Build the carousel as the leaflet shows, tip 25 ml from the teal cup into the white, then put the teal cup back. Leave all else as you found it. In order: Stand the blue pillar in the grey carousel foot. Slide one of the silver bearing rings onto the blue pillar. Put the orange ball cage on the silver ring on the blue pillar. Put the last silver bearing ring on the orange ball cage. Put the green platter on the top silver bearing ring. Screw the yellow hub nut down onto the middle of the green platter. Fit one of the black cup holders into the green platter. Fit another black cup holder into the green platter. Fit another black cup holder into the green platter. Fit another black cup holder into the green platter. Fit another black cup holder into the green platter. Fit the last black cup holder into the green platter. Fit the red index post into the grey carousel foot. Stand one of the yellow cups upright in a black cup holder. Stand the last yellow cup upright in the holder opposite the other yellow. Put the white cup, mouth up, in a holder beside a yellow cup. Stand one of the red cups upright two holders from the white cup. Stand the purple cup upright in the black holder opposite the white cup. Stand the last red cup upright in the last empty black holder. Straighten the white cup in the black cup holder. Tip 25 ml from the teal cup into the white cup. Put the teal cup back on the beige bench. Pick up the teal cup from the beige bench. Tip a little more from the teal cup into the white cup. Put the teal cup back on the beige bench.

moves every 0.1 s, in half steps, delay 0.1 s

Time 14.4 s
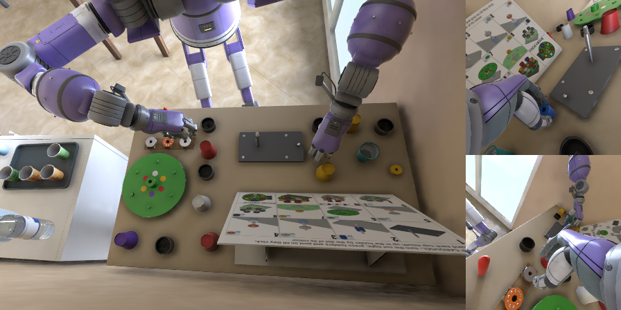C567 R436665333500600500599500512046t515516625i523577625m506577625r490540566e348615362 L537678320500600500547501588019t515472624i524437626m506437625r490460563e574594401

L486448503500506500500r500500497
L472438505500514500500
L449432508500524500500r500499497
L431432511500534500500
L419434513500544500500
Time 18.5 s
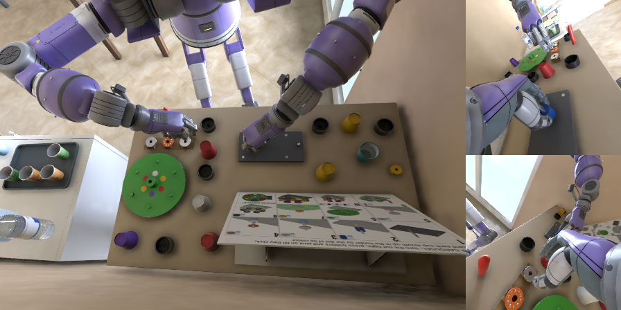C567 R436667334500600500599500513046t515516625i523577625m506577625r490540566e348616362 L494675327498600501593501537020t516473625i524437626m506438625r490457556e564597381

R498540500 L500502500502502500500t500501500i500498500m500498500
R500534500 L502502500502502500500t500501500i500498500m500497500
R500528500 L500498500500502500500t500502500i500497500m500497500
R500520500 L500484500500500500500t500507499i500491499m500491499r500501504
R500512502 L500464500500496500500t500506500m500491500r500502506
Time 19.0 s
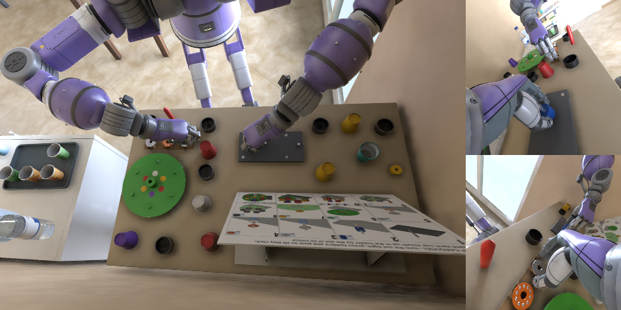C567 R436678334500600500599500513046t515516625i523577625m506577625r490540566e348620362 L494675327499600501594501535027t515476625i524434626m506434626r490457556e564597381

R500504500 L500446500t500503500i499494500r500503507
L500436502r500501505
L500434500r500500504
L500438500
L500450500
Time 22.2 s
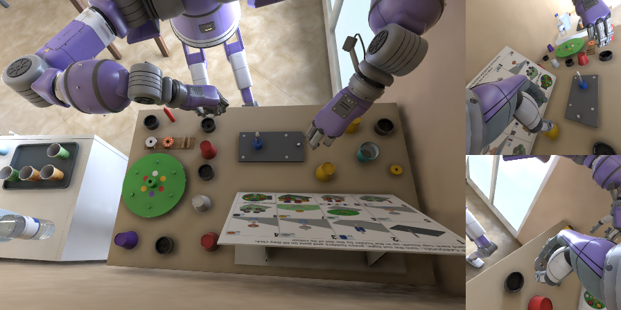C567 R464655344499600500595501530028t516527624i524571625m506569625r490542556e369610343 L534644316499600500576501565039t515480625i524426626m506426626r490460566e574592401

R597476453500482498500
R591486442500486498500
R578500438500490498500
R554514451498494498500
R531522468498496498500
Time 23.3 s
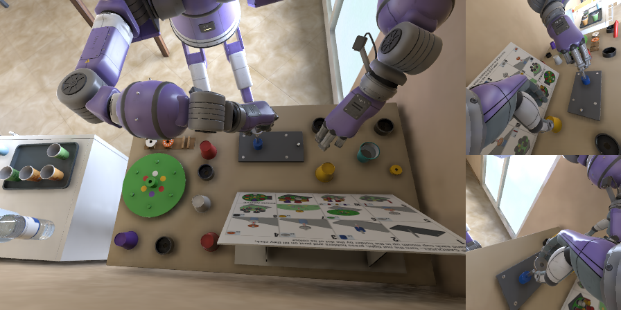C567 R494653327500600500589499546028t516527624i524571625m506569625r490542556e403611332 L538644315500600500574500567039t515480625i524426626m506426626r490460566e574592401

R499530494e498506500
R497532496e502516498
R498528498e502516498
R500526500
R500520500t500516496r500501500
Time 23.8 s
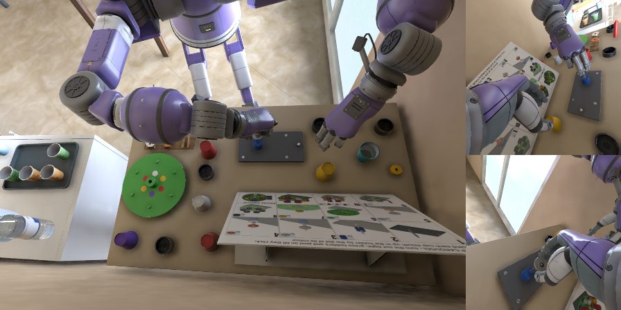C567 R493659326500600501589500546028t516527624i524571625m506569625r490542556e402614331 L538644315500600500574500567039t515480625i524426626m506426626r490460566e574592401

R500514500
R500508500
hold
hold
R500504500
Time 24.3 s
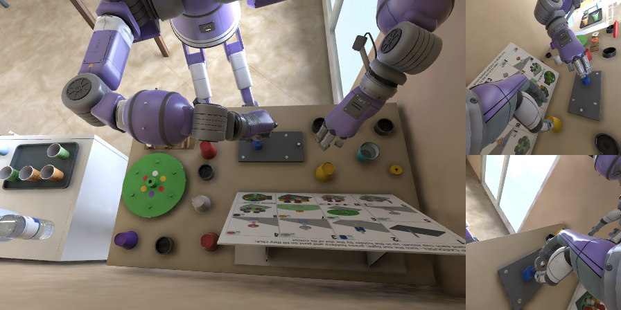C567 R493661326501600500589499546028t515527624i524571625m506569625r490543556e402615331 L538644315500600500574500567039t515480625i524426626m506426626r490460566e574592401

R502502502
R500502502
R498502502
R496502501
R498500498
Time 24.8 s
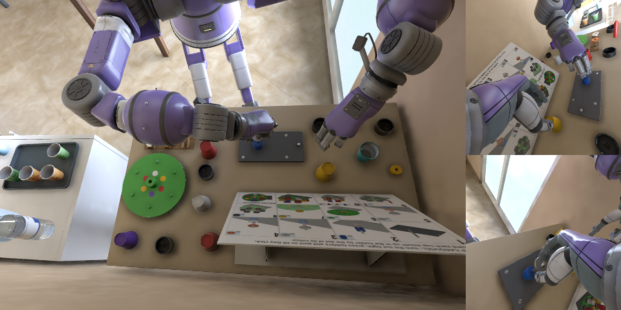C567 R493662327500600500589500546028t515527624i524571625m506569625r490543556e402615331 L538644315500600500574500567039t515480625i524426626m506426626r490460566e574592401

R499500496
R501500496
R501500496
R504500497
R502500500
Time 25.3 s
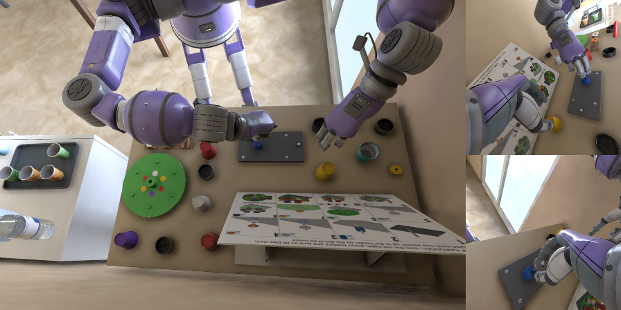C567 R493662326500600501589500546028t515527624i524571625m506569625r490543556e402615331 L538644315500600500574500567039t515480625i524426626m506426626r490460566e574592401

R500502500
hold
hold
hold
R500516500
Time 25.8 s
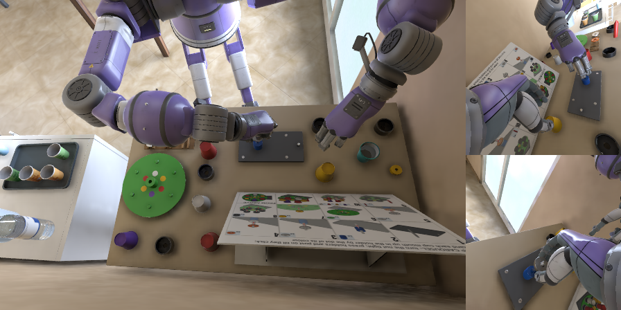C567 R493662326500600500589500546028t515527624i524571625m506569625r490543556e402615331 L538644315500600500574500567039t515480625i524426626m506426626r490460566e574592401

R500532500
R500542498
R500542498
R500532500
R500522500e500506502
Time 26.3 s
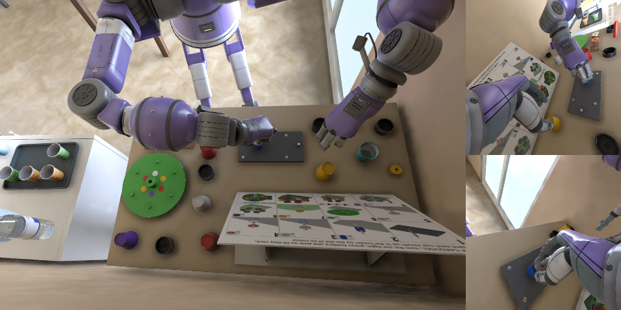C567 R493671326500600501589499546028t515527624i524571625m506569625r490543556e402621332 L538644315500600500574500567039t515480625i524426626m506426626r490460566e574592401

Re500496500
hold
hold
hold
Rt501512497i499493499m500494499
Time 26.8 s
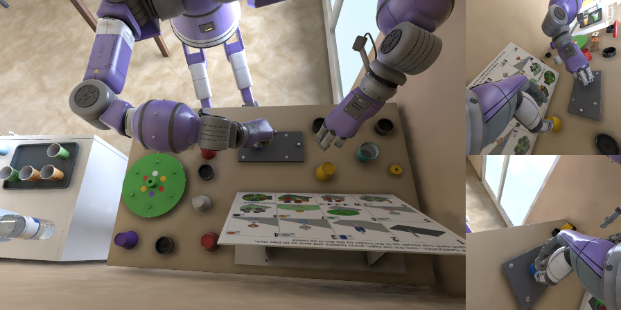C567 R493673326500600500589500546028t515527624i524571625m506569625r490543556e402620332 L538644315500600500574500567039t515480625i524426626m506426626r490460566e574592401

R500500500500502500500t500504499i500498500m500498500
Rt500499500i500501500m500501500
R500502500500502502500t500499500i500501500
Rt500498500i500502500m500502500
R500496500500502500500t500498500i500502500m500502500
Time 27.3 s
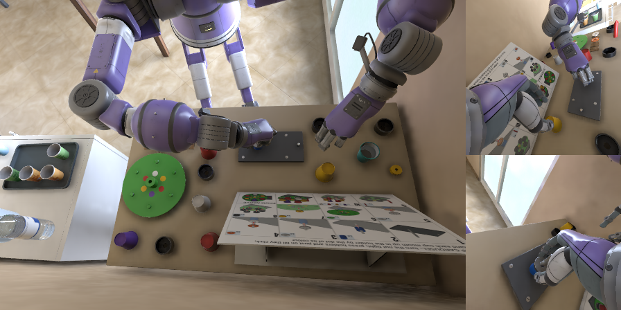C567 R493673326500600500590500544032t515525624i524573625m506571625r490543556e402620332 L538644315500600500574500567039t515480625i524426626m506426626r490460566e574592401

R500474500500500500500t500493500i500506500m500506500r500499501
R500448500500496500500t500492500i500506500r500499505
R502426500i499503500r500497506
R496414501i499499500r500498506
R472420503500502500500i500499500m500501500r500499505e472456505
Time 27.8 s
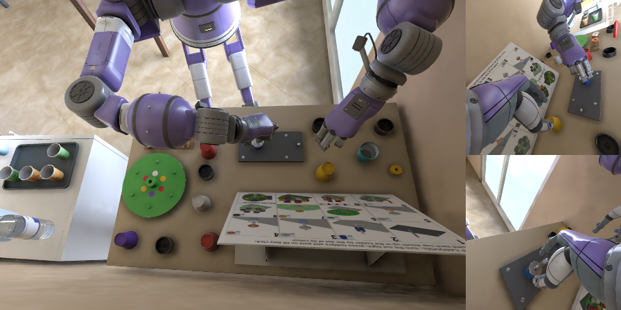C567 R493660326500600500589500545046t515517624i524579625m506577625r490541561e402614331 L538644315500600500574500567039t515480625i524426626m506426626r490460566e574592401

R444432507500504500500t500499500e447460510
R410458509500510500500r500500502e414478518
R388486511500512500500e388496531 Le500500500
R378502513502516500500e376504546
R376510513502518500500
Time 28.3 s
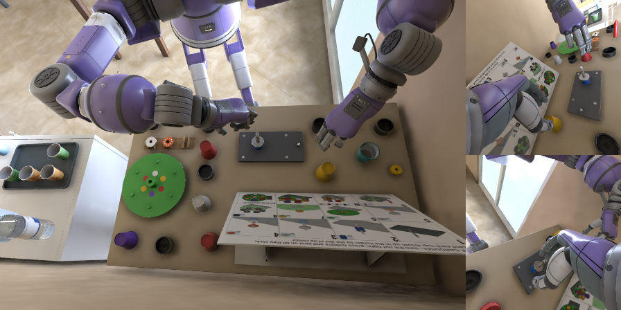C567 R473648328500600499592500539047t515516624i524578625m506578625r490540566e378609338 L538643315500600500574500567039t515480625i524426626m506426626r490460566e574591401

R378520513502522502500
R379524515500522502500
R383526514500520502500
R380530513500518502500
R390536513502514502500
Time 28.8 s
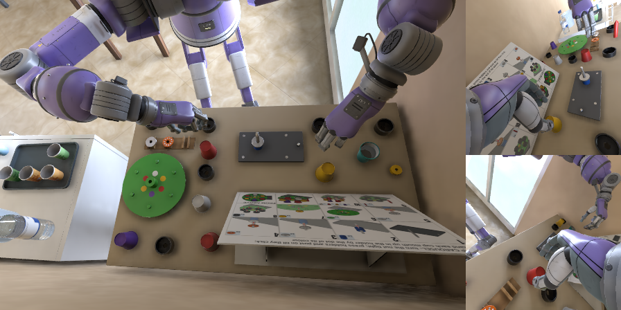C567 R444653332500600500598500522047t515516624i524578625m506578625r490540566e354613355 L538644315500600500574500567039t515480625i524426626m506426626r490460566e574591401

R402544510502512502500
R432544507
R460540504500504500500
R482526501
hold
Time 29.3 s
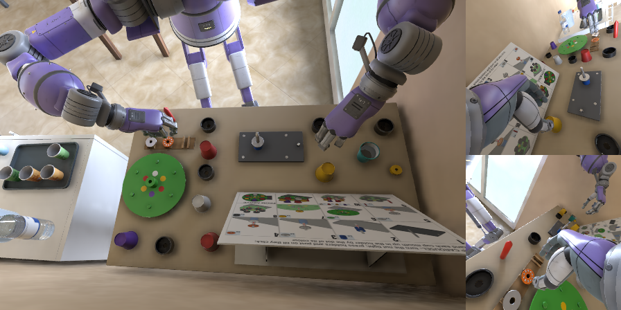C567 R421665334500600500599500513047t515516624i524578625m506578625r490540566e341616374 L538644315500600500574500567039t515480625i524426626m506426626r490460566e574591401

hold
hold
hold
R500522500i500499500m500499500
R498544500498498502500
R498548500
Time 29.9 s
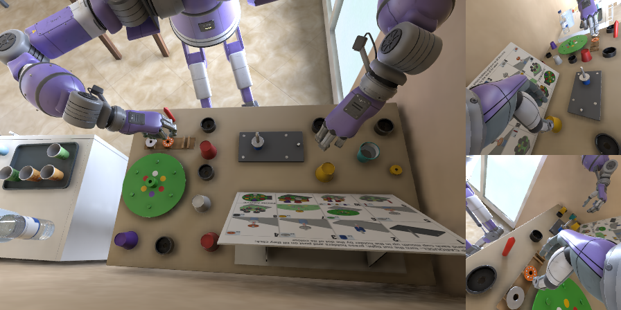C567 R421667334500600500599500513047t515516624i524578625m506578625r490540566e341616374 L538644315500600500574500567039t515480625i524426626m506426626r490460566e574591401

R500542500
R500534500
R500528500
R500518500
R500512500
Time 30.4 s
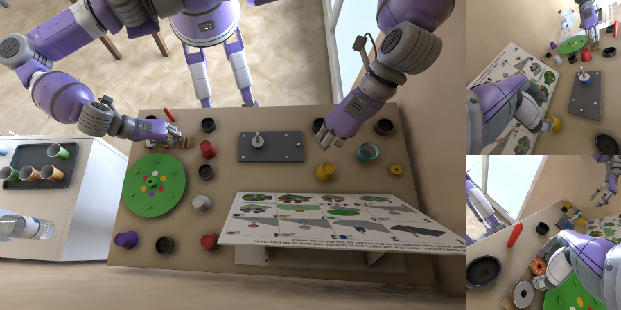C567 R421677334499600500599501513046t515516624i524577625m506577625r490540566e341619373 L538644315500600500574500567039t515480625i524426626m506426626r490460566e574591401

hold
hold
hold
Rt500505500i500495500m500495500
R500500500500502500500
Rt500505500i500496500m500495500
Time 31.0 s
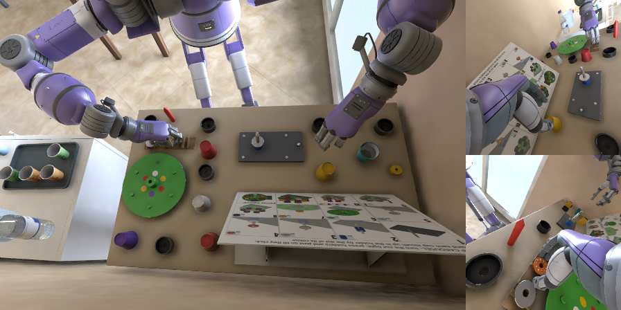C567 R421679334499600500599501513041t515518624i524574625m506574625r490540566e341619373 L538644315500600500574500567039t515480625i524426626m506426626r490460566e574591401

Rt500504500i500496500m500495500
Rt500504500i500496500m500495500
Rt500504500i500496500m500495500
Rt500499500i500496500m500498500
Rt500504499i499499500
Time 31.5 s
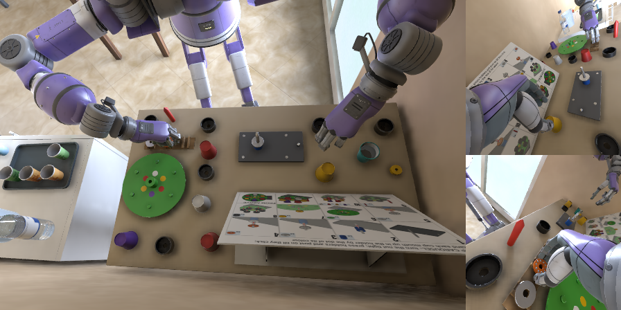C567 R421679334499600500599501513031t515522625i524569625m506568626r490540566e341619373 L538644315500600500574500567039t515480625i524426626m506426626r490460566e574591401

Rt501512497i499497499m500496498r500500498
Rt501519495i499494498m500493497r500500497
R500496500i499492498r500500497
R500480500i499491498m500492497r500500497
R506460499500502500500r500500497
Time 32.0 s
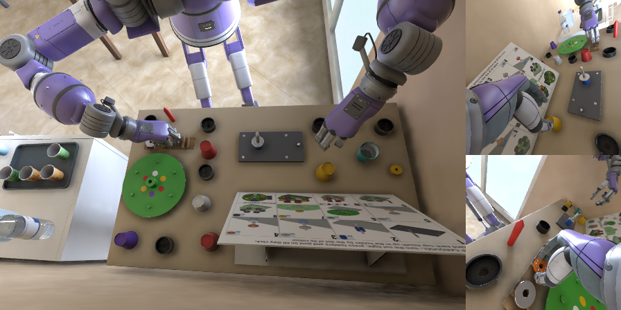C567 R421678334499600500599501513028t515525624i524569625m506568625r490540563e341619373 L538644315500600500574500567039t515480625i524426626m506426626r490460566e574591401

R530444498500504500500r500500497
R558436495500506500500r500501497
R584440490502510500500e537488438
R604446488502512500500r500501498
R612452489500516500500
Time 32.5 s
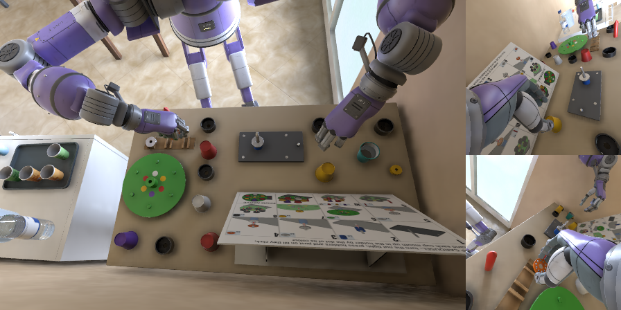C567 R435663333499600500600501507028t515525624i524569625m506567625r490541558e345617366 L538644315500600500574500567039t515480625i524426626m506426626r490460566e574591401

R614456489498518500500r500501498
R614462489498520500500e582474425 L500500500
R618466488500522498500
R618470488500520498500
R618474488500518500500
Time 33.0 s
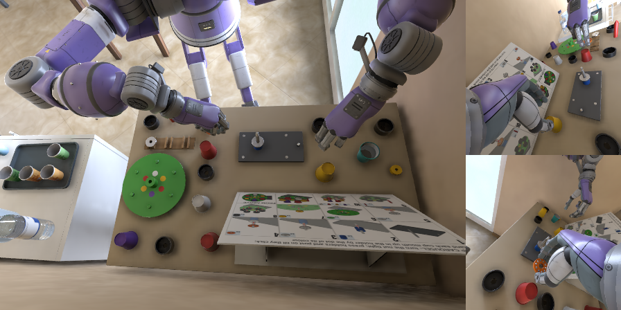C567 R469652329498600500599502488028t515525624i524569625m506567625r490542556e372610341 L538644315500600500574500567039t515480625i524426626m506426626r490460566e574591401

R616482488498514500500e611474454
R606494488498512498500e598484467
R582512491e573498478
R548526493500504498500
R520516496
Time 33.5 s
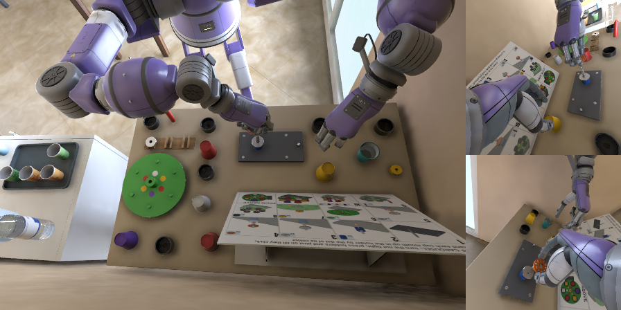C567 R492651327498600500598502479028t515525624i524569625m506567625r490542556e393607333 L538644315500600500574500567039t515480625i524426626m506426626r490460566e574592401

R506506499
hold
hold
hold
R498516500
R498530500498502500500
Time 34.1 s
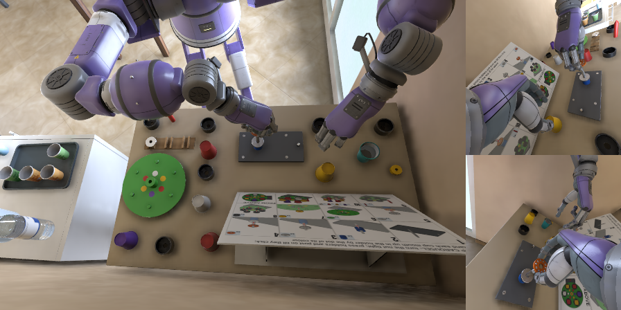C567 R494653327499600500598501478028t515525624i524569625m506567625r490542556e396608333 L538644315500600500574500567039t515480625i524426626m506426626r490460566e574592401

R500534500
R500528500
R500524500t502516497r500501500
R500522500
R500514500
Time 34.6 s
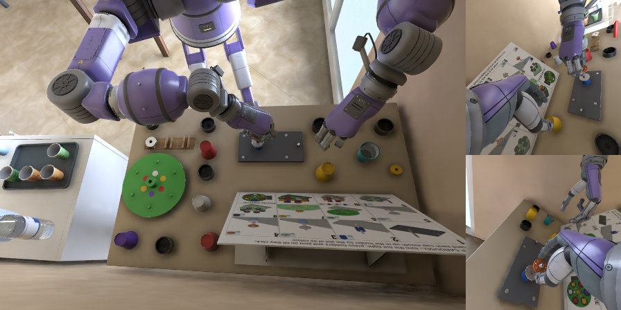C567 R494661327499600499597501478028t515525624i524568625m506567625r490543556e396613332 L538644315500600500574500567039t515480625i524426626m506426626r490460566e574592401

hold
hold
R500522500
R500544500
R500546500
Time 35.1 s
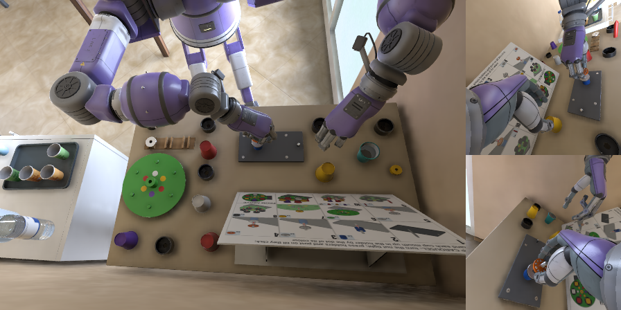C567 R494666327499600499597501478028t516525624i524569625m506567625r490543556e396616332 L538644315500600500574500567039t515480625i524426626m506426626r490460566e574592401

R500532500e500512500
R500518500
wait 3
Rt500508498i499496499m500496499
Rt500501500i500499500m500499500
R500502500500502500500t500499500i500501500m500501500
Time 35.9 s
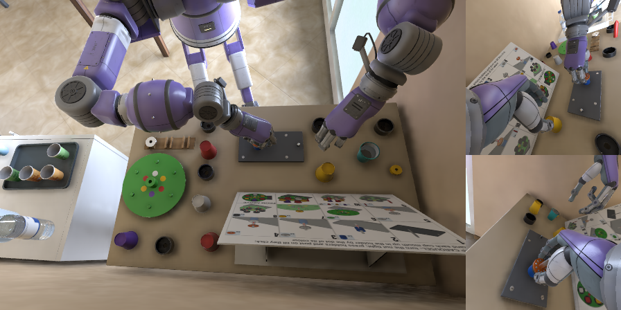C567 R494670327499600499597501478029t515524624i524569625m506567625r490543556e396617332 L538644315500600500574500567039t515480625i524426626m506426626r490460566e574592401

Rt500499500i500502500m500502500
R500502500500502500500t500498500i500502500m500502500
R500496500t500498500i500503500m500503500
R500474500t500493500i500507500m500508500r500498504
R500448500500496500500t500494500r500499505
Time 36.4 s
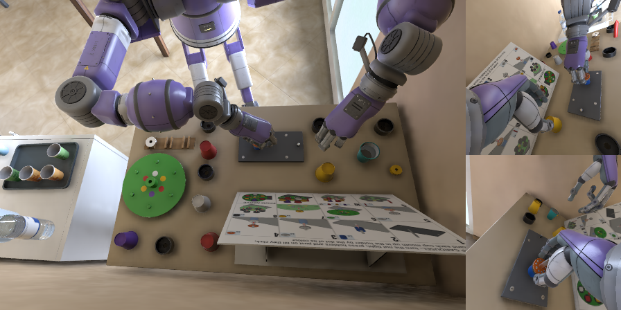C567 R494669327499600499597501476039t515520625i524574625m507573625r490543557e396617332 L538644315500600500574500567039t515480625i524426626m506426626r490460566e574592401

R500426500r500499505
R494416501t500499500m500502500r500499505e494454503
R464426505500498500500r500499504e463456511
R428444508500494500500r500499503
R398470509500492500500
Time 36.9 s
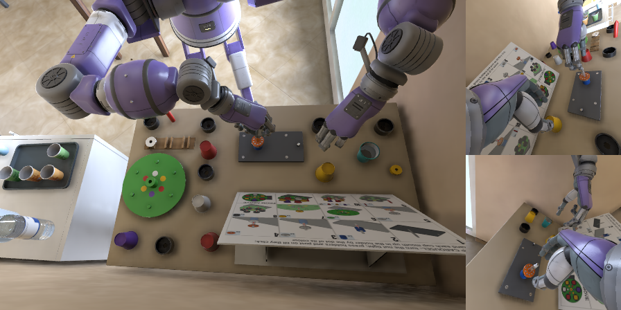C567 R489651327499600498598501479047t515516625i524578625m507578625r490541564e393608333 L538644315500600500574500567039t515480625i524426626m506426626r490460566e574591401

R386490509502490500500r500500501
R380504511502486500500r500500501
R378510511502484500500
R380512513502482502500e403516569
R380516513502482502500e407512579
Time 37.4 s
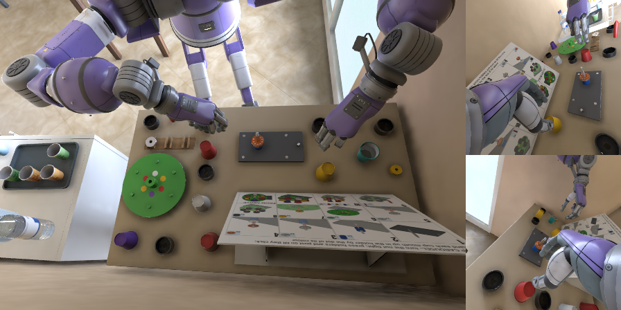C567 R458650330500600499600500490047t515516625i524578625m507578625r490540566e365611346 L538644315500600500574500567039t515480625i524426626m506426626r490460566e574591401

R380520513502482502500
R382522510502482502500
R382526510502484500500
R384530510500486500500
R388534511500490502500
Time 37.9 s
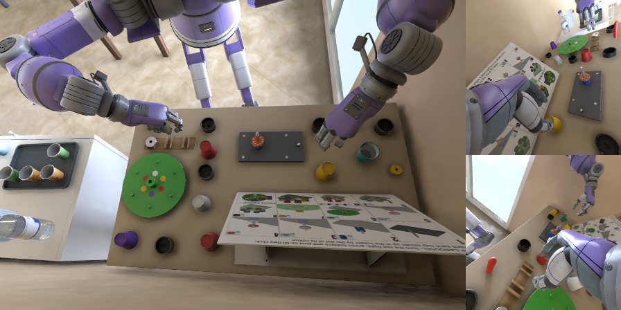C567 R426655333501600499600499506047t515516625i524578625m507578625r490540566e344615368 L538644315500600500574500567039t515480625i524426626m506426626r490460566e574592401

R400540509502492502500
R430542505502494502500
R458540504500496502500
R482524501
hold
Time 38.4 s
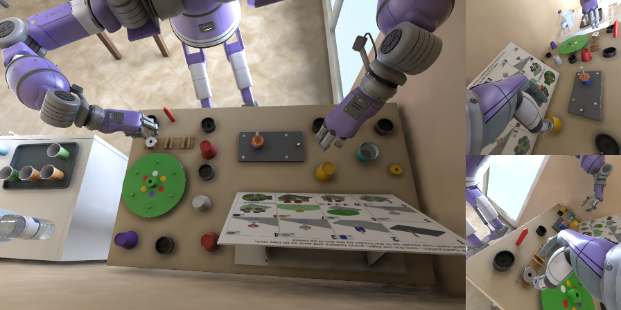C567 R407665335500600500599500512047t515516625i524578625m507578625r490540566e336616385 L538644315500600500574500567039t515480625i524426626m506426626r490460566e574592401

hold
hold
hold
R500522500500498500500t500501500
R500544498502496502500
R500548498
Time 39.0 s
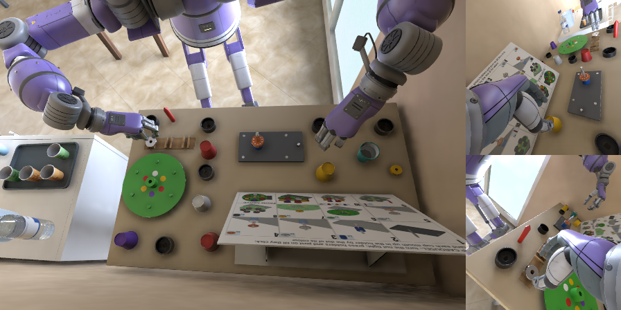C567 R407669335500600500599500513047t515516625i524578625m507578625r490540566e336616385 L538644315500600500574500567039t515480625i524426626m506426626r490460566e574592401

R500540500
R500534500
R500528500
R500518500
R500510500
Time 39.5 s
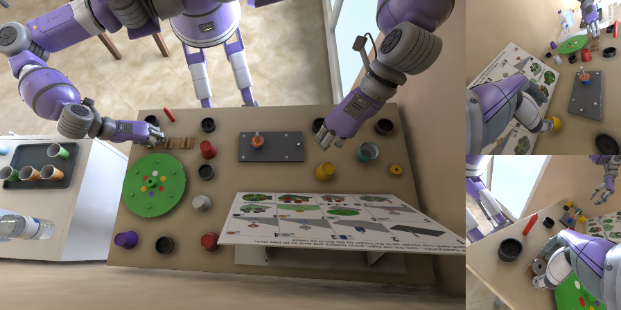C567 R407678335499600501599500514046t515516625i524578625m507578625r490540566e337618383 L538644315500600500574500567039t515480625i524426626m506426626r490460566e574592401

R500504500
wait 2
Rt500505500i500495500m500495500
R500502500500502500500
Rt500505500i500495500m500495500
Rt500505500i500495500m500495500
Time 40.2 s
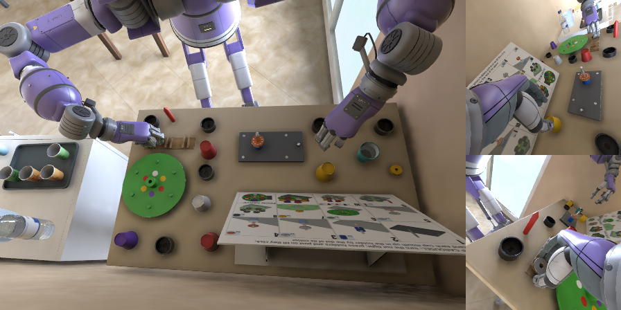C567 R407679335499600501599501513039t515520625i524574625m507574625r490540566e337618383 L538644315500600500574500567039t515480625i524426626m506426626r490460566e574592401

Rt500504500i500495500m500495500
Rt500505500i500495500m500495500
Rt500500499i499500500m500495500
Rt500505498i499498499m500499499
Rt501513497i499495499m500497498r500500498
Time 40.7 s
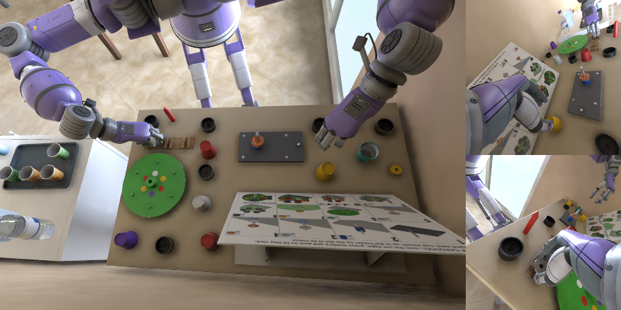C567 R407679335499600501599500513031t515523625i524569626m507568626r490540566e337618383 L538644315500600500574500567039t515480625i524426626m506426626r490460566e574592401

Rt501515497i500494499m500496498r500500497
R500496500t501513498r500500497
R500478500i499493498m499494498r500500497
R506458501r500500497
R532444498498498500500r500500497
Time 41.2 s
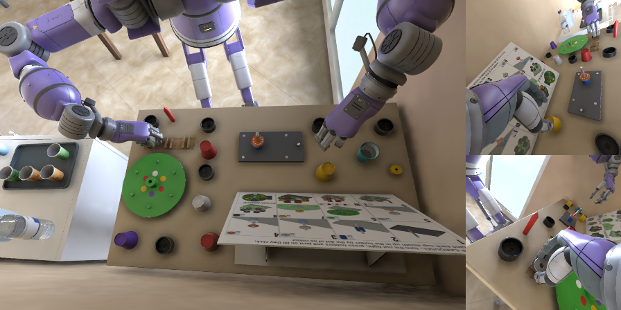C567 R407676335499600501599500513029t515525624i524569625m506568625r490540562e336617383 L538644315500600500574500567039t515480625i524426626m506426626r490460566e574592401

R562440494500494500500t501513497r500500497
R588444491500492500500i499493499r500501497e529494429
R606452488500490500500t500514497
R614456489500488500500t500514496r500501498
R616462490502484500500r500501498
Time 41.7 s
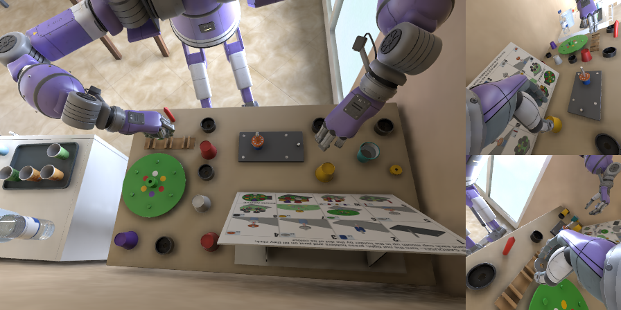C567 R424663333499600500598501518028t515525624i524569625m506568625r490541558e343616370 L538644315500600500574500567039t515480625i524426626m506426626r490460566e574592401

R616464490500482498500t501516496i499491498m501493498
R620468489500482498500r500501499e597488408
R620470487500482500500e604482417
R620472489500482500500e609480428
R620476489500484498500
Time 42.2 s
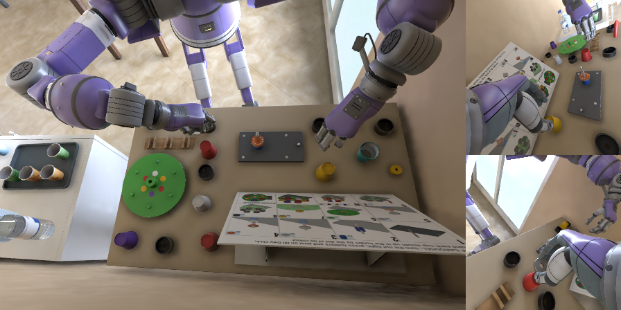C567 R456654330499600501594501534028t515526624i524569626m507569625r490543556e367614344 L538644315500600500574500567039t515480625i524426626m506426626r490460566e574592401

R620482489500486498500
R618490490500490498500
R608498490500492498500e605494474
R580512493498494498500e581500485
R548522495e549508493
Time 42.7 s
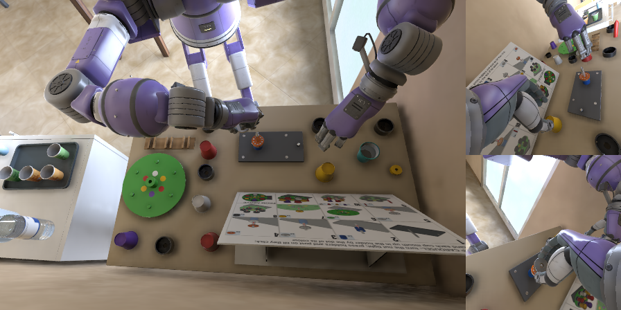C567 R487650328499600502589500545028t515525624i524569626m507569625r490543556e397611332 L538644315500600500574500567039t515480625i524426626m506426626r490460566e574592401

R520516496500500498500e518506499
hold
hold
hold
hold
